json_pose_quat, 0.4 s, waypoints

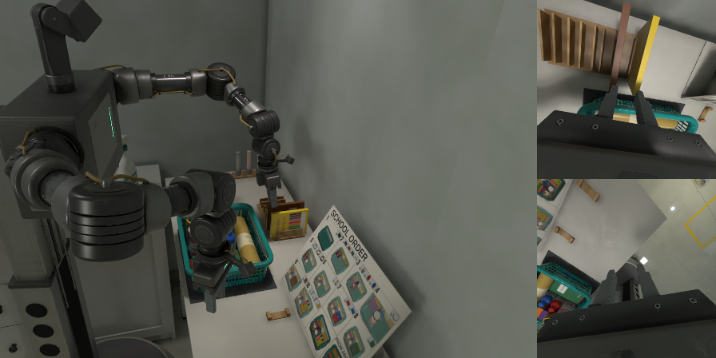R 427 -383 1103, 0 0 -100, -42 -91 0, 36. L 614 167 997, 15 -6 -99, 18 -98 9, 30. Base. Camera 452 -1072 1820, 10 86 -51, 100 -9 4
{"right": {"position": [0.427, -0.383, 1.103], "rotation": [0.002, -0.977, 0.213, 0.001], "gripper": 0.036}, "left": {"position": [0.614, 0.167, 0.997], "rotation": [0.039, 0.992, 0.094, 0.070], "gripper": 0.030}, "base": [0.000, 0.000, 0.000]}

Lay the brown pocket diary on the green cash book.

{"right": {"position": [0.428, -0.383, 1.103]}, "left": {"position": [0.666, 0.198, 1.001], "rotation": [-0.005, 0.993, 0.093, 0.069]}}
